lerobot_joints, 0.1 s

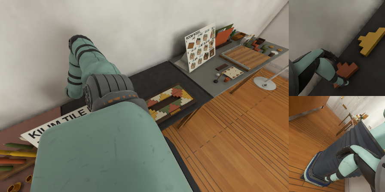R joints 51 64 -78 115 129 -95 -83, 252 -232 65, 0 0 -100, -98 22 0, 65, tips 13 1 105, 18 78 105, 3 78 105. L joints -27 92 -97 91 118 61 33, -196 652 28, 0 0 -100, -2 -100 0, 65, tips 13 -1 105, 17 -79 106, 3 -79 105. Torso joints 316. Base. Head 66 54. Camera 49 68 634, 19 54 -82, 91 -41 -5
{"right_j1.pos": 50.9, "right_j2.pos": 63.9, "right_j3.pos": -77.6, "right_j4.pos": 114.9, "right_j5.pos": 128.7, "right_j6.pos": -95.3, "right_j7.pos": -82.9, "right_grip.pos": 80, "right_thumb_x.pos": 12.8, "right_thumb_y.pos": 0.6, "right_thumb_z.pos": 104.8, "right_index_x.pos": 17.8, "right_index_y.pos": 78.0, "right_index_z.pos": 105.3, "right_middle_x.pos": 3.3, "right_middle_y.pos": 77.9, "right_middle_z.pos": 105.2, "left_j1.pos": -27.5, "left_j2.pos": 91.6, "left_j3.pos": -97.2, "left_j4.pos": 90.9, "left_j5.pos": 117.9, "left_j6.pos": 60.8, "left_j7.pos": 32.7, "left_grip.pos": 81, "left_thumb_x.pos": 12.7, "left_thumb_y.pos": -0.5, "left_thumb_z.pos": 104.8, "left_index_x.pos": 17.5, "left_index_y.pos": -78.5, "left_index_z.pos": 105.6, "left_middle_x.pos": 3.2, "left_middle_y.pos": -78.7, "left_middle_z.pos": 105.5, "t1.pos": 315.9, "forward.pos": 0.0, "left.pos": 0.0, "turn_left.pos": 0.0, "pan.pos": 66.0, "tilt.pos": 54.1}

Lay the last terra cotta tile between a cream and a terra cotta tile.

{"right_j1.pos": 50.9, "right_j2.pos": 63.9, "right_j3.pos": -77.6, "right_j4.pos": 114.9, "right_j5.pos": 128.7, "right_j6.pos": -95.3, "right_j7.pos": -83.0, "right_grip.pos": 80, "right_thumb_x.pos": 12.9, "right_thumb_y.pos": 0.7, "right_thumb_z.pos": 104.8, "right_index_x.pos": 17.7, "right_index_y.pos": 77.7, "right_index_z.pos": 105.2, "right_middle_x.pos": 3.3, "right_middle_y.pos": 78.1, "right_middle_z.pos": 105.3, "left_j1.pos": -27.0, "left_j2.pos": 90.0, "left_j3.pos": -97.0, "left_j4.pos": 89.3, "left_j5.pos": 118.9, "left_j6.pos": 60.2, "left_j7.pos": 32.1, "left_grip.pos": 75, "left_thumb_x.pos": 12.7, "left_thumb_y.pos": -4.5, "left_thumb_z.pos": 104.8, "left_index_x.pos": 17.5, "left_index_y.pos": -74.0, "left_index_z.pos": 105.6, "left_middle_x.pos": 3.2, "left_middle_y.pos": -73.2, "left_middle_z.pos": 105.5, "t1.pos": 316.0, "forward.pos": 0.0, "left.pos": 0.0, "turn_left.pos": 0.0, "pan.pos": 65.9, "tilt.pos": 54.1}
